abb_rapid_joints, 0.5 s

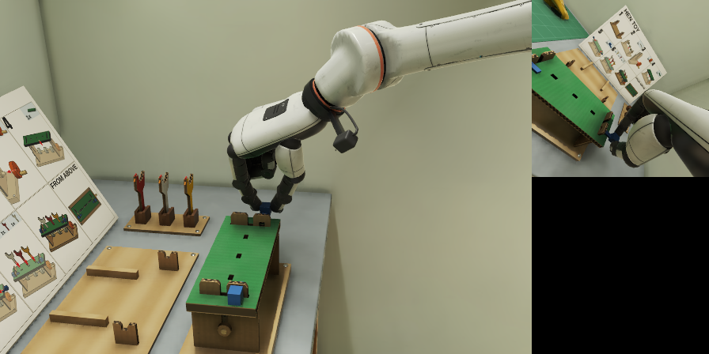R joints 20 -14 121 1 35 -48, 549 -152 124, 9 -27 -96, 99 12 6, 3, tips 21 48 177, 23 80 178, 9 64 89, -14 61 79, -31 60 72. Torso joints 316. Base. Camera 301 630 534, 27 -87 -41, -96 -29 -1
MoveAbsJ [19.6,-13.9,121.5,1.5,34.7,-47.6], vmax, fine, tool0;
g_MoveTo 2.9;
Set_thumb [20.5,48.0,176.5];
Set_index [22.9,80.3,178.4];
Set_middle [9.4,64.0,88.7];
Set_ring [-14.2,61.3,79.5];
Set_little [-31.3,59.5,72.0];
Set_torso [316.5];
Set_base [0.0,0.0,0.0];

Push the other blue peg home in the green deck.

MoveAbsJ [19.0,-14.5,122.1,0.9,34.4,-46.7], vmax, fine, tool0;
g_MoveTo 0.0;
Set_thumb [21.9,57.1,173.9];
Set_index [24.3,71.8,176.1];
Set_middle [9.2,63.7,89.1];
Set_ring [-14.3,61.7,79.3];
Set_little [-30.5,58.9,72.1];
Set_base [-0.1,0.0,0.0];
